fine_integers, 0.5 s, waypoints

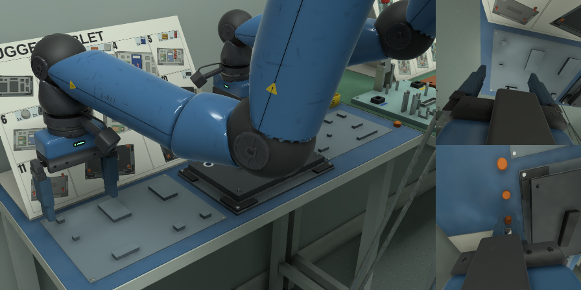R 548 -53 35, 0 0 -100, -100 0 0, 16. L 457 349 67, 0 0 -100, -1 -100 0, 94. Base. Camera -173 591 487, 69 -57 -45, -64 -77 0
54806,-5250,3528,-22184,22225,-82,1569,45696,34899,6673,-31394,82,13,9400,0,0,0

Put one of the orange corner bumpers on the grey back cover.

51990,1582,5422,-22197,22238,-90,0,45685,34903,6707,-31390,80,15,9400,-1,-4,2
